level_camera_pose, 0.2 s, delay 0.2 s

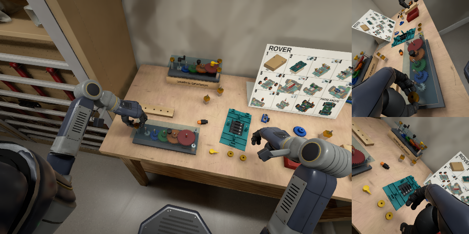R 291 540 240, 0 100 0, -5 0 100, 36, tips 15 21 124, 24 72 126, 6 72 125, -10 40 66, -21 39 59. L -168 599 376, 0 100 0, -99 0 -16, 18, tips 14 -30 124, 24 -63 125, 6 -63 125, -10 -40 60, -21 -40 55. Base. Head 12 55. Camera 684, 0 82 57, 100 0 0
R573635310500600500495500600036t500500500i500500500m500500500r500500500l500500500 L458650344500600500401500484018t500500500i500500500m500500500r500500500l500500500 B500500500 E500500

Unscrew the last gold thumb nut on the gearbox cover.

Rt500499500 L458650344499600500432500427003t503482494i498508497m500508497r500500498l500499497
